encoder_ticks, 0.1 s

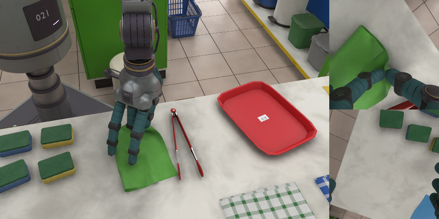R joints 43 26 3 97 -23 46 -96, 523 -663 276, 0 0 -100, 34 94 0, 202, tips 0 -119 232, 37 116 235, 0 116 235, -37 116 235. L joints -14 75 9 80 -45 39 -30, 696 -140 32, 1 -3 -100, -9 99 -3, 0, tips 0 17 232, 37 -125 232, 0 -10 235, -37 -128 231. Torso joints 237. Camera 1102 -657 797, -37 58 -72, 85 53 0
2537,2344,2082,3154,1785,2567,956,202,0,-119,232,37,116,235,0,116,235,-37,116,235,1893,2900,2151,2962,1540,2490,1711,0,0,17,232,37,-125,232,0,-10,235,-37,-128,231,237

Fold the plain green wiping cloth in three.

2537,2344,2082,3154,1785,2567,956,202,0,-119,232,37,116,235,0,116,235,-37,116,235,1890,2887,2161,2968,1540,2505,1690,0,0,-9,220,37,-125,232,0,28,213,-37,-124,232,237
